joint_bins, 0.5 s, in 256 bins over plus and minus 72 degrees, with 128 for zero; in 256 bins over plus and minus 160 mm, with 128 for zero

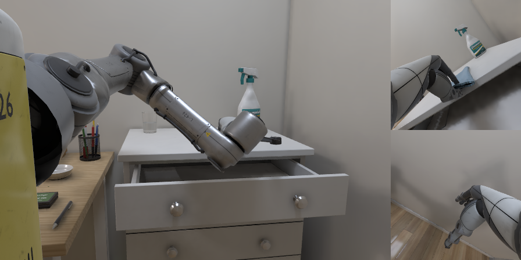R joints 110 41 -59 92 -101 101 -108, 555 22 358, 0 0 -100, 100 0 0, 104, tips 9 -10 133, 25 112 135, 7 113 135, -11 113 131. L joints 48 99 -78 125 25 -113 135, 454 681 121, 2 65 -76, -2 -76 -65, 4, tips 16 -34 134, 17 -63 136, 7 -47 80, -11 -43 71. Torso joints 549. Camera 226 -146 320, 14 97 -17, 99 -15 0

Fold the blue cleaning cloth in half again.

128 128 128 128 128 128 128 255 128 128 128 128 128 128 128 128 128 128 128 128 128 128 128 128 128 128 128 0 128 122 128 129 135 127 128 128 128 128 128 128 128
